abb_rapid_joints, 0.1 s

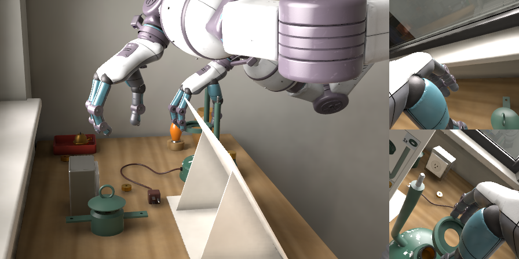R joints 18 42 -4 132 38 -84 19, 542 -291 157, 0 0 -100, 98 21 0, 74, tips 22 11 153, 34 105 155, 8 106 154. L joints 101 30 -88 101 50 -102 107, 749 75 272, 0 0 -100, -76 -65 0, 61, tips 21 -17 153, 33 -99 155, 9 -99 154. Torso joints 525. Base. Camera 724 1145 598, -11 -95 -30, -99 11 3
T_ROB_R: MoveAbsJ [18.2,42.5,-3.7,131.8,37.5,-84.1,18.7], vmax, fine, tool0;
T_ROB_R: g_MoveTo 74.1;
T_ROB_R: Set_thumb [21.6,11.3,153.5];
T_ROB_R: Set_index [33.7,105.2,154.8];
T_ROB_R: Set_middle [8.4,106.2,154.4];
T_ROB_L: MoveAbsJ [100.9,30.2,-88.4,101.0,50.4,-102.3,107.1], vmax, fine, tool0;
T_ROB_L: g_MoveTo 61.3;
T_ROB_L: Set_thumb [21.1,-17.1,153.0];
T_ROB_L: Set_index [33.4,-99.1,154.5];
T_ROB_L: Set_middle [9.3,-98.6,154.0];
Set_torso [525.3];
Set_base [0.0,0.0,0.0];

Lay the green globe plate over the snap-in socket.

T_ROB_R: MoveAbsJ [14.4,42.5,-3.2,135.1,36.3,-84.1,20.2], vmax, fine, tool0;
T_ROB_R: g_MoveTo 59.1;
T_ROB_R: Set_thumb [23.1,39.7,150.1];
T_ROB_R: Set_index [32.5,91.0,153.9];
T_ROB_R: Set_middle [8.2,90.9,152.2];
T_ROB_L: MoveAbsJ [100.9,30.1,-88.4,100.8,50.4,-102.2,107.1], vmax, fine, tool0;
T_ROB_L: g_MoveTo 61.7;
T_ROB_L: Set_thumb [21.2,-17.0,153.0];
T_ROB_L: Set_index [33.3,-99.0,154.4];
T_ROB_L: Set_middle [9.3,-98.6,153.9];
